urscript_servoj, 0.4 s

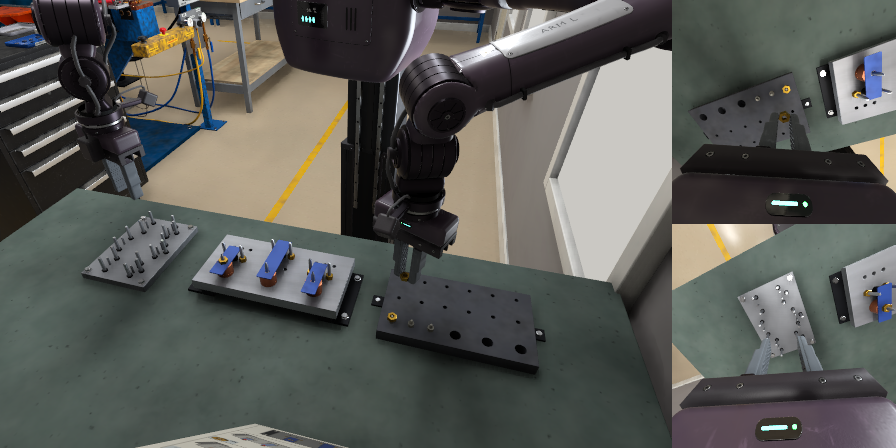R joints 110 50 -125 108 -68 6 -31, 453 -251 160, 0 0 -100, 7 100 0, 38. L joints 97 65 -116 122 -71 -8 133, 368 269 121, 0 0 -100, -20 -98 0, 16. Torso joints 841. Base. Camera 824 395 571, -69 -38 -61, -49 87 0
servoj([1.9183, 0.8785, -2.1817, 1.8859, -1.1811, 0.1040, -0.5387]) # right
rq_move(167) # right
servoj([1.6883, 1.1396, -2.0322, 2.1278, -1.2431, -0.1456, 2.3275]) # left
rq_move(218) # left
set_torso([0.841])
set_base([0.000, 0.000, 0.0000])

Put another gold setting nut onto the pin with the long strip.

servoj([1.9180, 0.8796, -2.1819, 1.8872, -1.1803, 0.1027, -0.5385]) # right
servoj([1.6684, 0.9129, -1.9962, 2.0836, -1.2352, -0.1159, 2.3582]) # left
rq_move(232) # left
set_base([0.000, 0.000, 0.0001])
